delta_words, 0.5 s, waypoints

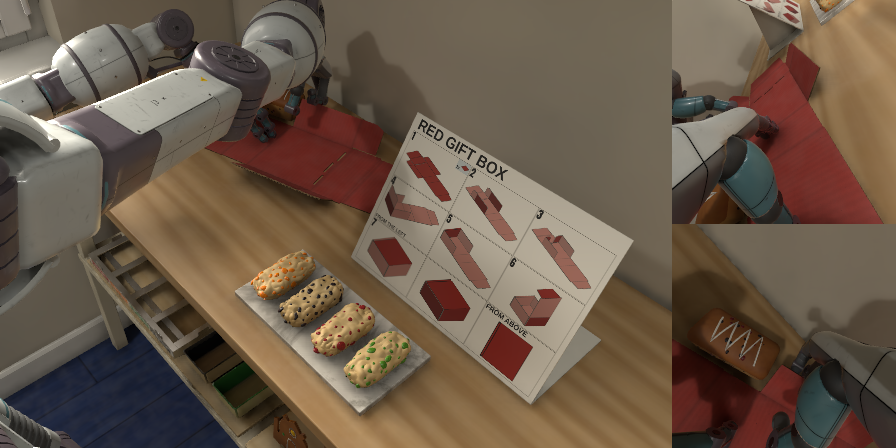R -73 891 1322, -19 93 -31, 50 37 79, 32, tips 24 23 134, 24 97 137, 9 54 92. L -243 924 1322, 6 98 17, -90 -2 44, 119, tips 18 17 150, 33 -152 143, 7 -158 149. Base. Camera 938, 0 68 73, 100 0 0

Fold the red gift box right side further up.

R left 10 up 14 near 16 tipnear 3 tipleft 2 close 4t500500500i501491498m500501501 L left 1 down 15 near 1 cw 1 tipleft 2t502498501i500500500m502507504 B500500500
